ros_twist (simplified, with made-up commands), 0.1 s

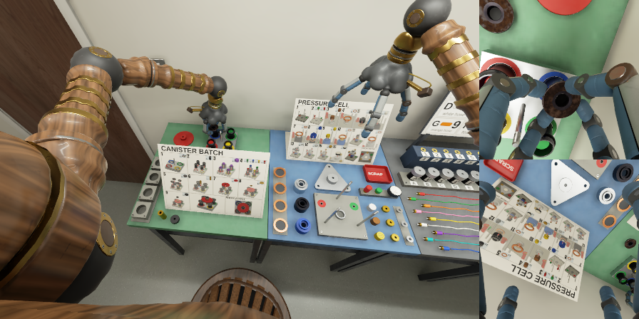R 748 -217 1237, 0 0 -100, 0 100 0, 195, tips 0 -110 179, 109 0 179, 0 109 179, -109 0 179. L 773 387 930, 7 21 -97, 28 93 23, 37, tips 0 24 172, 23 -12 176, -12 -32 176, -38 7 180. Base. Camera 100 19 1720, 55 18 -82, 31 -95 0

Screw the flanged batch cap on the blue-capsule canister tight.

right_twist: {linear: {x: 0.000, y: 0.000, z: 0.000}, angular: {x: 0.00, y: 0.00, z: 0.00}}
right_gripper: {position: 0.195}
right_thumb: {thumb_x: 0.000, thumb_y: 0.000, thumb_z: 0.000}
right_index: {index_x: 0.000, index_y: 0.000, index_z: 0.000}
right_middle: {middle_x: 0.000, middle_y: 0.000, middle_z: 0.000}
right_ring: {ring_x: 0.000, ring_y: 0.000, ring_z: 0.000}
left_twist: {linear: {x: 0.000, y: 0.000, z: 0.000}, angular: {x: 0.00, y: 0.00, z: -0.22}}
left_gripper: {position: 0.022}
left_thumb: {thumb_x: 0.000, thumb_y: 0.000, thumb_z: 0.000}
left_index: {index_x: 0.000, index_y: 0.000, index_z: 0.000}
left_middle: {middle_x: 0.000, middle_y: 0.000, middle_z: 0.000}
left_ring: {ring_x: 0.000, ring_y: 0.000, ring_z: 0.000}
cmd_vel: {linear: {x: 0.000, y: 0.000}, angular: {z: 0.00}}
